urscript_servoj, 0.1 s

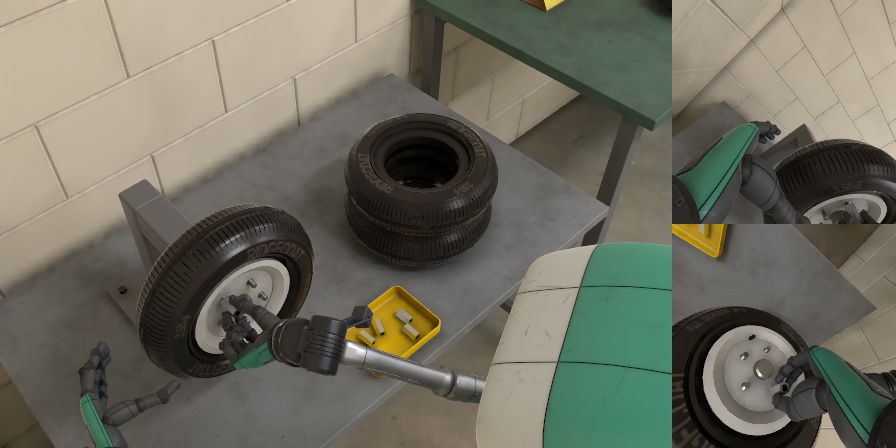R joints 29 -1 -36 106 164 78 54, 586 -23 306, 99 -16 0, 5 31 -95, 13, tips 15 34 125, 24 62 125, 6 61 125, -10 40 66, -21 39 60. L joints 29 13 -3 73 96 -43 10, 646 126 275, 19 -98 -1, -98 -19 1, 96, tips 15 21 118, 21 -115 119, 4 -115 120, -13 -116 117, -28 -113 96. Torso joints 268. Base. Camera 25 358 1208, 45 -50 -74, -77 -64 -4
servoj([0.5030, -0.0149, -0.6279, 1.8485, 2.8599, 1.3671, 0.9493]) # right
rq_move(221) # right
set_thumb([0.015, 0.034, 0.125]) # right
set_index([0.024, 0.062, 0.125]) # right
set_middle([0.006, 0.061, 0.125]) # right
set_ring([-0.010, 0.040, 0.066]) # right
set_little([-0.021, 0.039, 0.060]) # right
servoj([0.5022, 0.2279, -0.0536, 1.2777, 1.6695, -0.7580, 0.1712]) # left
rq_move(0) # left
set_thumb([0.015, 0.021, 0.118]) # left
set_index([0.021, -0.115, 0.119]) # left
set_middle([0.004, -0.115, 0.120]) # left
set_ring([-0.013, -0.116, 0.117]) # left
set_little([-0.028, -0.113, 0.096]) # left
set_torso([0.268])
set_base([0.000, 0.000, 0.0000])

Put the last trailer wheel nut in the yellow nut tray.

servoj([0.6084, -0.0178, -0.7392, 1.7455, 2.7602, 1.5414, 0.8318]) # right
rq_move(255) # right
set_thumb([0.016, 0.047, 0.120]) # right
set_index([0.023, 0.052, 0.122]) # right
set_middle([0.006, 0.053, 0.122]) # right
set_ring([-0.010, 0.040, 0.063]) # right
set_little([-0.020, 0.039, 0.057]) # right
servoj([0.5028, 0.2273, -0.0523, 1.2742, 1.6716, -0.7594, 0.1682]) # left
set_thumb([0.015, 0.020, 0.118]) # left
set_index([0.021, -0.114, 0.119]) # left
set_ring([-0.013, -0.115, 0.117]) # left
set_little([-0.028, -0.112, 0.097]) # left
set_base([0.000, 0.000, -0.0001])
